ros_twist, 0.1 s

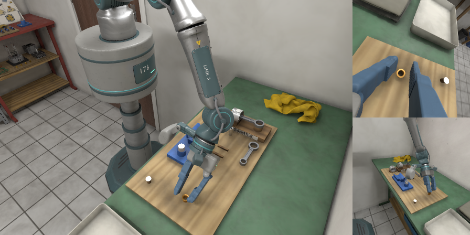R 581 -374 60, -12 -66 -75, -99 3 13, 31. Camera 802 -681 675, -44 62 -65, 83 55 -4

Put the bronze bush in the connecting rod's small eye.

twist: {linear: {x: 0.011, y: -0.001, z: -0.050}, angular: {x: 0.00, y: 0.00, z: 0.00}}
gripper: {position: 0.031}
